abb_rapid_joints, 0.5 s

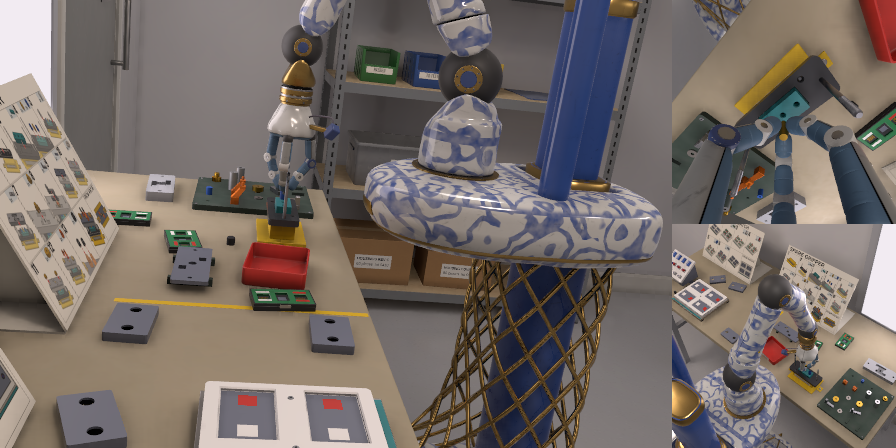R joints 25 20 11 138 -9 21 -20, 359 -77 91, 2 0 -100, 97 23 2, 7, tips 0 -12 146, 10 6 147, -11 6 146. Torso joints 577. Base. Camera 570 1261 426, -22 -93 -29, -97 20 12
MoveAbsJ [24.8,20.2,10.8,138.2,-9.0,21.0,-19.5], vmax, fine, tool0;
g_MoveTo 7.3;
Set_thumb [0.0,-11.9,146.4];
Set_index [9.6,5.6,146.6];
Set_middle [-10.5,5.7,146.4];
Set_torso [576.7];
Set_base [0.0,0.0,0.0];

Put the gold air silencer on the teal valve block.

MoveAbsJ [24.8,21.2,10.6,138.1,-9.2,20.3,-19.7], vmax, fine, tool0;
g_MoveTo 0.0;
Set_thumb [0.0,-6.2,143.6];
Set_index [1.6,1.3,142.1];
Set_middle [-2.2,1.5,141.8];
